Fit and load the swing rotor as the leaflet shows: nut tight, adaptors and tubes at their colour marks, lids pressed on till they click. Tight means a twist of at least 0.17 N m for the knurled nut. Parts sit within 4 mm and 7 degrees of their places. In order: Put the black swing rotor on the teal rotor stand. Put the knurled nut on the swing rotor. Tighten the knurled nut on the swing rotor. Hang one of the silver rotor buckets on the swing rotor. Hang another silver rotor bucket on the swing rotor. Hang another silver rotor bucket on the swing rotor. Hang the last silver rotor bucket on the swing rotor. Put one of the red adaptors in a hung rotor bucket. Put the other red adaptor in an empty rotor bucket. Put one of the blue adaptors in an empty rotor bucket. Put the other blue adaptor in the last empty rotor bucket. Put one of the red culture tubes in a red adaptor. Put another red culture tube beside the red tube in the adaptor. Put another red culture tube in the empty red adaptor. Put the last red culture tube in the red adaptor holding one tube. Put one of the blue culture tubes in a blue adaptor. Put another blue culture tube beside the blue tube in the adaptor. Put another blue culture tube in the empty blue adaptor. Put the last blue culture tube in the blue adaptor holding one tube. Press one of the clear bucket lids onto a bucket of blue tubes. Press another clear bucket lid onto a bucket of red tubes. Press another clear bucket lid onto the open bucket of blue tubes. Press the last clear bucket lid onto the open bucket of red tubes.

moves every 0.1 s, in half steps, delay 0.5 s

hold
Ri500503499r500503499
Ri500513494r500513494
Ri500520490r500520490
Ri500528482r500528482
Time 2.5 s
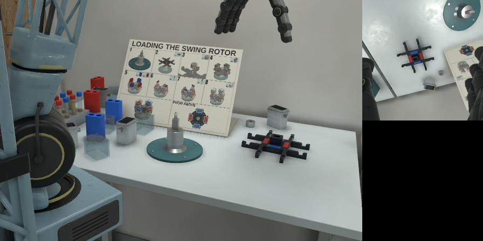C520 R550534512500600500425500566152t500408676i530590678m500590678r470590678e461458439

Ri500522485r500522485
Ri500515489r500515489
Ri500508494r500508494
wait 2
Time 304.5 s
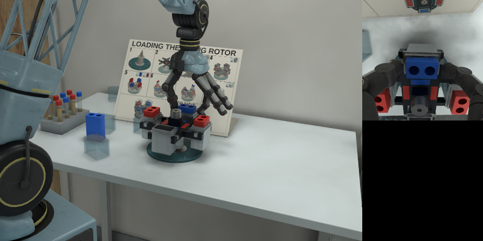C520 R510598542501600500591499459064t500456675i530623659m500543678r470625657e458474454

R493450501
R483442499
R456452499500496500500
R428468498500494500500
R411486497499494501500
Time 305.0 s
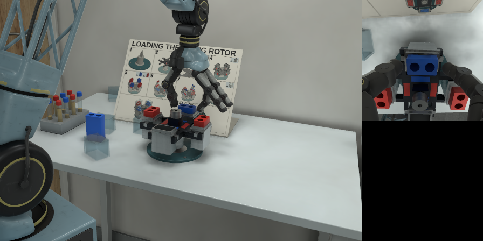C520 R509594542501600500591499459064t500456675i530623659m500543678r470625657e456473452

R408496494499494501500
R408504494499492501500
R405504494500492500500
R405502494501494501500
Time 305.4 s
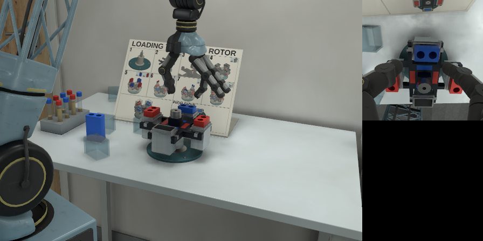C520 R503583542501600500592499460064t500456675i530622659m500543678r470625657e449470447

R405500494500494503500
R408500494499494501500
R408504494499492501500
R411510494
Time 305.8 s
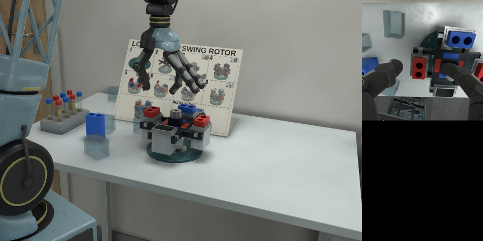C520 R483583541501600500594499465064t500456675i530622659m500543678r470625657e441467442

R420520494500496503500
R434530495500496503500
R448536496
R460540498500498500500
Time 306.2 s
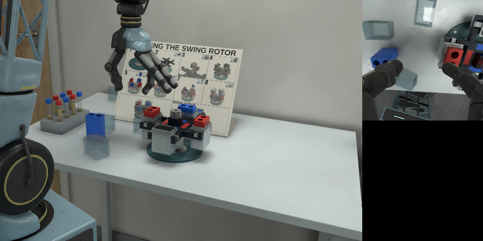C520 R463583540501600500595499469064t500456675i530622659m500543678r470625657e435465437

R470538500
R477532499
R483526499
R487518498
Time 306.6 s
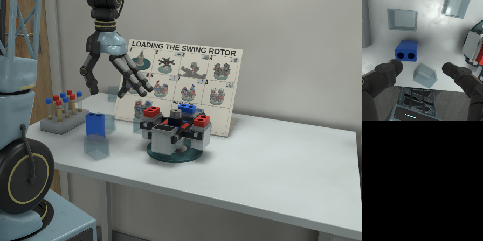C520 R446588539500600500596500472064t500456675i530622659m500543678r470625657e433465437

R490512498
hold
hold
R500500500
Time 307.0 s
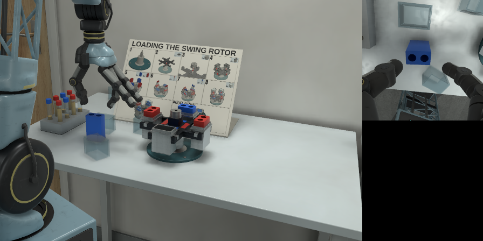C520 R440596538500600500596500473064t500456675i530622659m500543678r470625657e433466441

hold
hold
R500502500
R501504501
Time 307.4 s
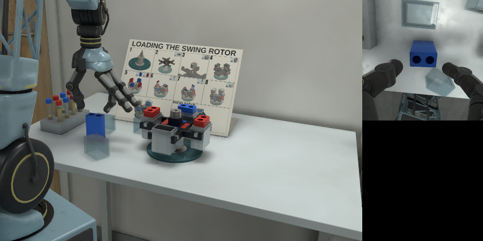C520 R438598538500600500596500473064t500456675i530622659m500543678r470625657e433466441

R501508501
R500510500
R500512500
R501512501
R501512501
R500510500
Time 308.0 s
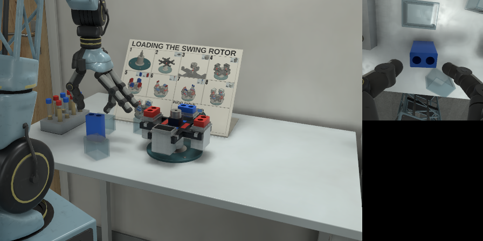C520 R438599538500600500596500473064t500456675i530622659m500543678r470625657e433466442

R501510499
R501510499
R500512500
R500512500
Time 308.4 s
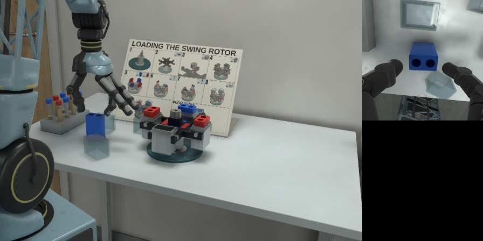C520 R439601539500600500596500473064t500456675i530622659m500543678r470625657e434467444

R500512500
R500510500
R500508500
R500504500
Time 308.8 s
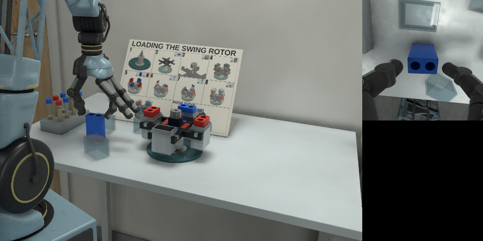C520 R439604539500600500596500473064t500456675i530622659m500543678r470625657e434467445

hold
hold
R500500500t500503500i500502498m500497500
Rt500507500m500493500
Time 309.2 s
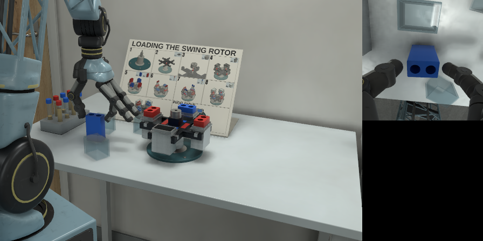C520 R439606539500600500596500473064t500456675i530622659m500543678r470625657e435468446

Rt500510500m500490500
Rt500501500m500498500
Rt500504500i500501499m500494499r500496503
Rt500501500i500503497m500499500r500500501
Rt500504500m500496500
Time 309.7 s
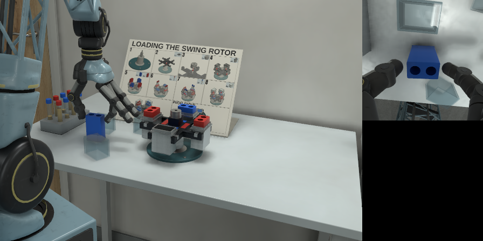C520 R439607539500600500596500473060t500457675i530622660m500541678r470625657e435468446

Rt500500501m500500501
Rt500502500i500503497m500495500r500500501
Rt500505499i500499500m500491498r500494505
Rt500507498i500495504m500488497r500493506
Rt500507498i500493505r500492506
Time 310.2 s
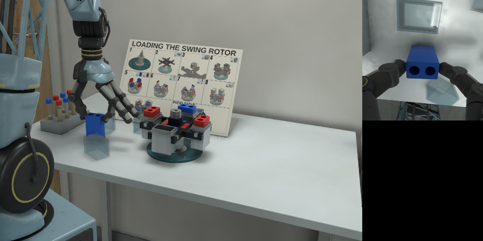C520 R439607539500600500596500473049t500463676i530620661m500535678r470624657e435468446

Rt500509498i500495504m500488497r500492506
R500496500i500497502r500492506
R500490500i500499500r500492505
R500480500r500492505
R500470497i500497502r500492505
R500460497i500493504r500492505
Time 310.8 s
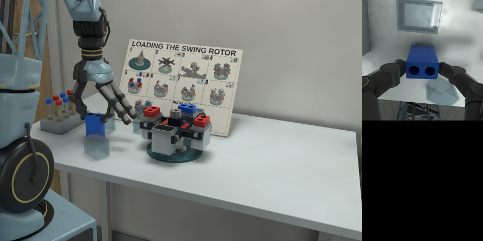C520 R439607539500600500596500473046t500464676i530611668m500533678r470617663e435468446

R500448500r500492505
R506440497i500496502r500493503
R515432489i500497502
R526428482500502500500i500497501r500497501
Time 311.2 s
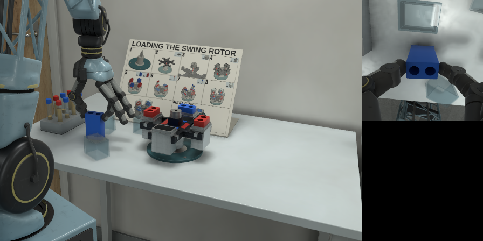C520 R439604539500600500596500473046t500464676i530608670m500533678r470607670e434467444

R540428475500504500500r500498501
R551434467
R557444462499504501500i500497501
R562454458i500496502
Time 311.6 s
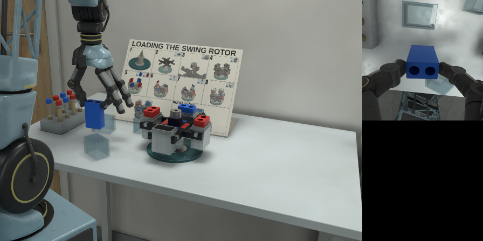C520 R439592538500600500596500473046t500464676i530602673m500533678r470598675e431465436

R567462455499504499500
R573472453499506499500
R576484453499508501500
R576494456499508501500
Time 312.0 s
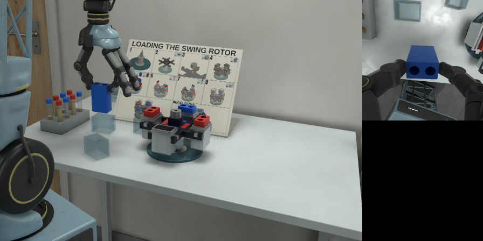C520 R449577532500600501596500471046t500464676i530598675m500533678r470595676e428463426

R576500459499508499500
R571502460499508499500
R567506464500506500500
R560510468500506500500
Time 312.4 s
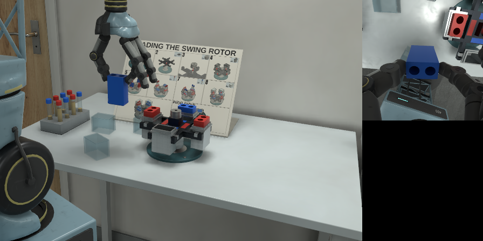C520 R463570522500600501594501467046t500464676i530595676m500533678r470595676e426462419

R551514473
R541520479499502499500
R533526483
R526526487
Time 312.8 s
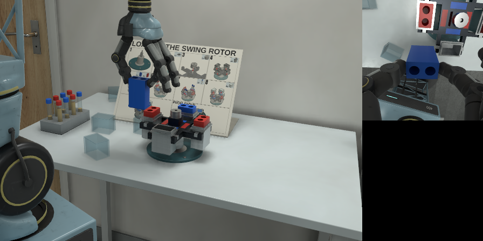C520 R479570513499600500592501462046t500464676i530595677m500533678r470595676e427462418

R520522493
R514516495
R510512496
R504506496
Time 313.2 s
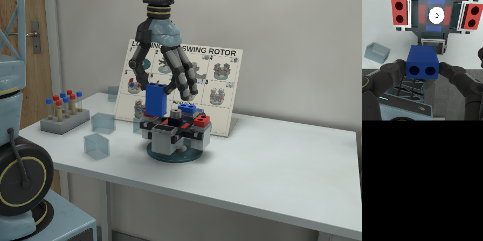C520 R489574508499600500591501460046t500464676i530595677m500533678r470595676e429463420

hold
hold
hold
R500502500
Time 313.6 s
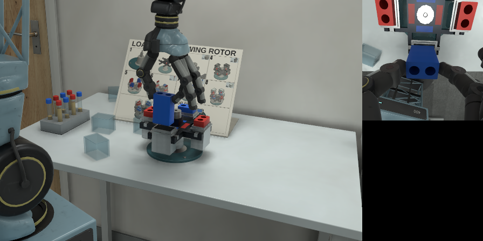C520 R494579506499600500591501460046t500464676i530595677m500533678r470595676e431463421

R499504499
R499506499500502497500
R499506499
R500506500
R500506500
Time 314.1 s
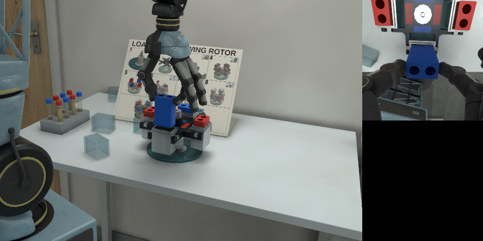C520 R494579506499600500591501459046t500464676i530595677m500533678r470595676e431463421

R500506500
R500506500
R500508500
R500508500
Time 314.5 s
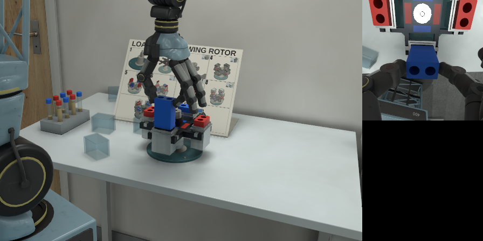C520 R494581506500600500591500459046t500464676i530595677m500533678r470595676e431463421

R500506500
R500506500
hold
hold
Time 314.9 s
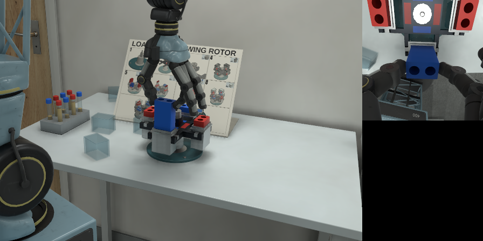C520 R494583506500600500591500459046t500464676i530595677m500533678r470595676e431463422

hold
R500502500
R500504500
R500506500
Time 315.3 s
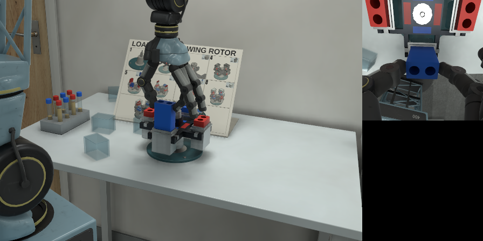C520 R494584506500600500591500459046t500464676i530595677m500533678r470595676e432463422

R500506500
R500508500
R500508497
R500510497
R500510500
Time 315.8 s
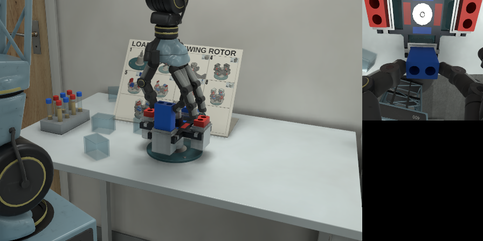C520 R494585506500600500591500459046t500464676i530595677m500533678r470595676e432463423

R501512501
R500510500
R500510500
R500510500
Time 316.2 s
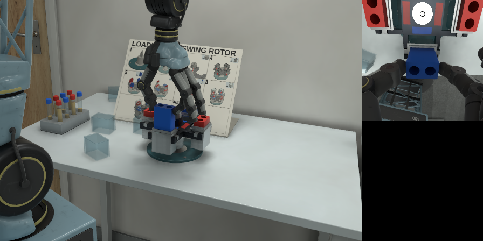C520 R494587506500600500591500459046t500464676i530595677m500533678r470595676e432463423

R500510500
R499510499
R500512500
R500512500
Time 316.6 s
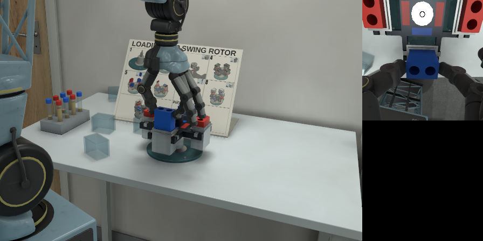C520 R494589506500600500591500459046t500464676i530595677m500533678r470595676e433463425

R500510500
R500510500
R501512501
R500512500
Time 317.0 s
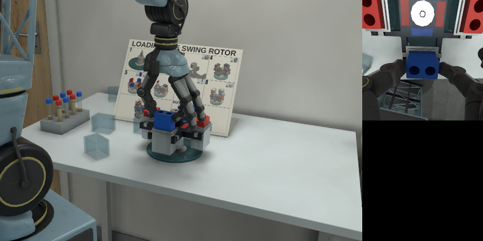C520 R494592506500600500591500459046t500464676i530595677m500533678r470595676e434463425

R500510500
R501508499
R501510499
R500510497
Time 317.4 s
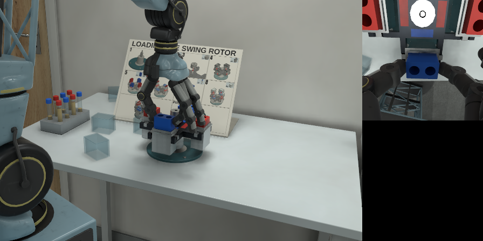C520 R494594506500600500591500459046t500464676i530595677m500533678r470595676e435464427

R501508499
R500508500
R500506500
R500504500
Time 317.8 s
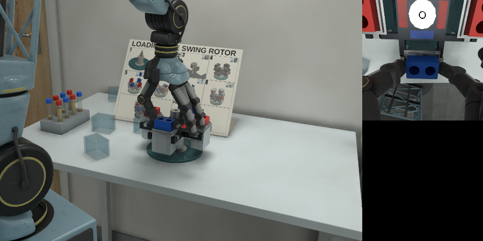C520 R494597506500600500591500459046t500464676i530595677m500533678r470595676e436464428

R500500500
hold
hold
hold
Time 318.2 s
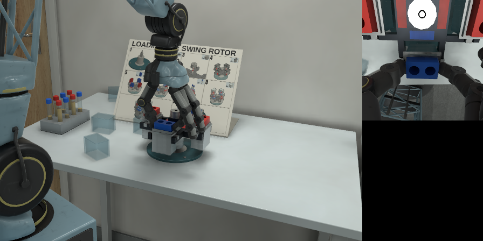C520 R494598506500600500591500459046t500464676i530595677m500533678r470595676e437464428

hold
hold
Rt500505499m500493498
Rt500501500m500499500
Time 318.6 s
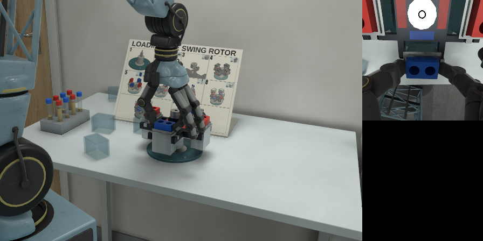C520 R494598506501600500591500459047t500463676i530595677m500534678r470595676e437464428

Rt500499500m500501500
hold
Rt500499500m500501500
Rt500499500
Rt500495500m500504500
Rt500491500i500514493m500509500r500513493
Rt500492500i500517491m500508500r500517491
Rt500496500i500517490m500505500r500520488
Ri500514491r500516489
Ri500512491r500513490
Ri500511491r500509492
hold
